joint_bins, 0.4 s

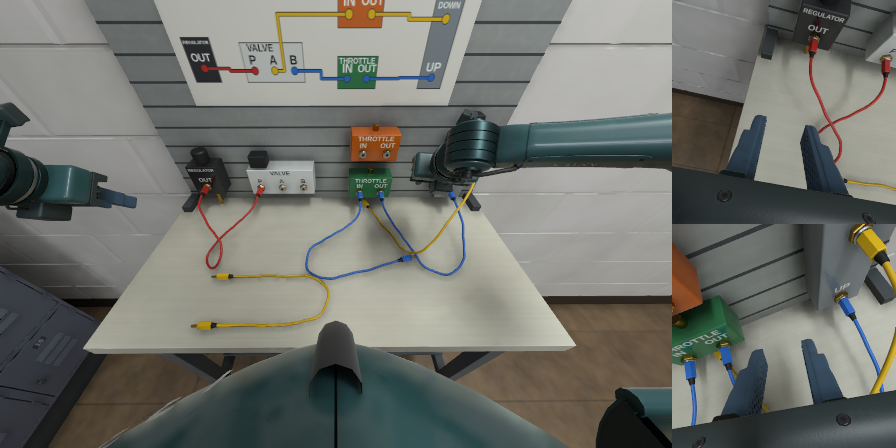R joints 114 46 -117 115 -125 68 -91, 553 -217 160, 69 -13 -71, -18 -98 1, 34. L joints 74 96 -61 129 76 -67 37, 425 395 201, 63 2 -78, 1 -100 -1, 34. Torso joints 375. Base. Head 0 45. Camera 111 0 455, 71 0 -70, 0 -100 0

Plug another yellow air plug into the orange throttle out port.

101 70 134 115 119 166 193 78 128 128 128 128 128 128 128 79 128 128 128 128 128 128
